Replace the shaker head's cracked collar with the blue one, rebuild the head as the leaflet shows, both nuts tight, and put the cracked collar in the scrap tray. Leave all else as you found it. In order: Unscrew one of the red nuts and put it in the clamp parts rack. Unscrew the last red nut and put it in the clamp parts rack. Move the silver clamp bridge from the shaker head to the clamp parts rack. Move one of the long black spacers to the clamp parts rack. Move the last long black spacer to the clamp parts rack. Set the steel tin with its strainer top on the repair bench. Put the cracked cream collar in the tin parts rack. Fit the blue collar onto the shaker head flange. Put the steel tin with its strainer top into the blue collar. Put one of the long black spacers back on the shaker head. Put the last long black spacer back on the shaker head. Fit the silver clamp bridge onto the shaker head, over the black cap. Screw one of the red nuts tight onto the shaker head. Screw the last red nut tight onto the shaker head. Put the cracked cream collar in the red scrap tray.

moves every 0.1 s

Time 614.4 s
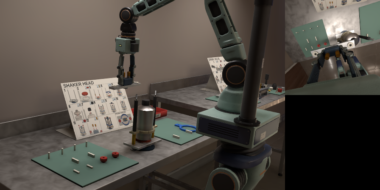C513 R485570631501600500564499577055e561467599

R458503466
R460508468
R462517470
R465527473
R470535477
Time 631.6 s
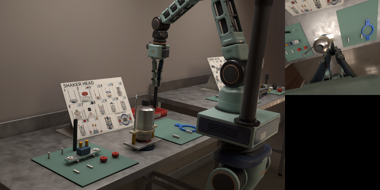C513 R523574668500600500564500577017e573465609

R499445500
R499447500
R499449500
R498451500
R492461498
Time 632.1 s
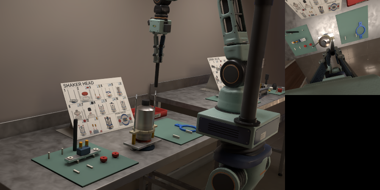C513 R523548668500600500564500577017e579462602

R482476496
R466491492
R454500488
R448505486
R447506486
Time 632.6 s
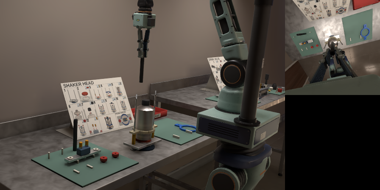C513 R501543662501600500564499577017e570465606

R449507486
R450509486
R450514485
R452520484
R456527484
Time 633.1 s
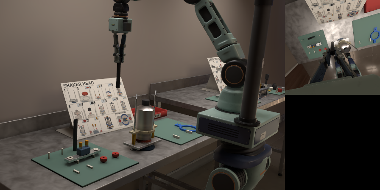C513 R475551652501600500564499577017e552474610

R461532484
R465536484
R467539484
R468541484
R468541484
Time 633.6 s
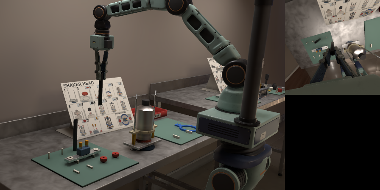C513 R456572643501600500564499577017e537486611

R469541484
R471542485
R478542489
R487539494
R495530498
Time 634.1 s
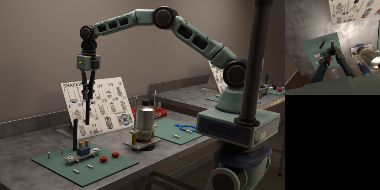C513 R445592637501600500564499577017e525501610

R499519499
R501507500
R501502500
hold
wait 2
R500507500
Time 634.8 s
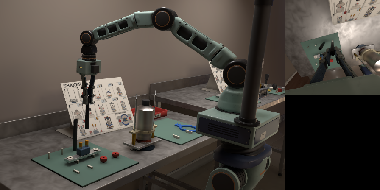C513 R445597637500600500564500577017e525502610

R501516500
R501526500
R501530500
R501524500
R501516499
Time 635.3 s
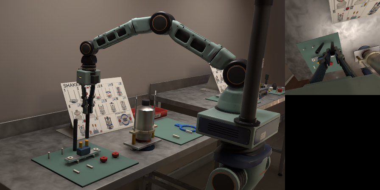C513 R445610637501600500564500577017e522507611

R500506500
R500502500
R500500500
hold
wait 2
R500501500
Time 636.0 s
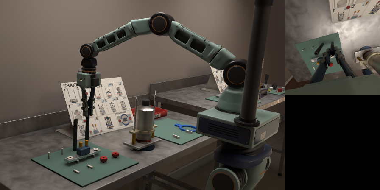C513 R445611636500600500564500577017e522507611

R500503500
R500505500
R500506500
R500506500
R500506500
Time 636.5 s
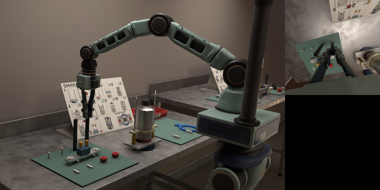C513 R445614636500600500564500577017e521508611

R500506500
R500505500
R500505500
R500505500
R500506500
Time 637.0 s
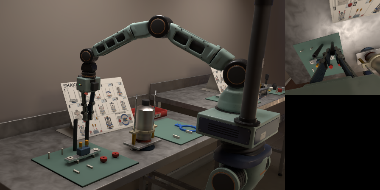C513 R445617636500600500564500577017e521510612

R500505500
R500505500
R501506500
R501505500
hold
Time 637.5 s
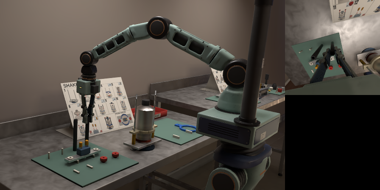C513 R445620636500600500564500577017e520511612

R500501500
hold
hold
R500501500500500500517
hold
hold
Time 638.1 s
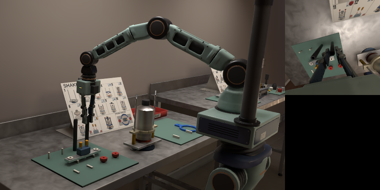C513 R445620636500600500564500577028e520511612

hold
hold
hold
R500495500
R500487500
R501475500500499500500
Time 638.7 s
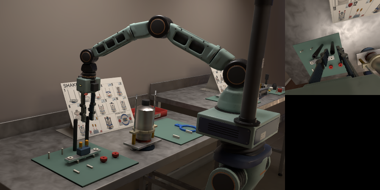C513 R445616636500600500564500577034e521510612

R503462501500498500500
R510454503500494500540
R520456505500487499540
R527459508500482499540
R531460509500480500540
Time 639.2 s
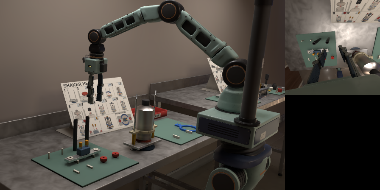C513 R454593640500600501546500589058e531494612

R535464509499479500540
R538470509499479499540
R543479511500479499533
R547487511500480499500
R549493511499481499500
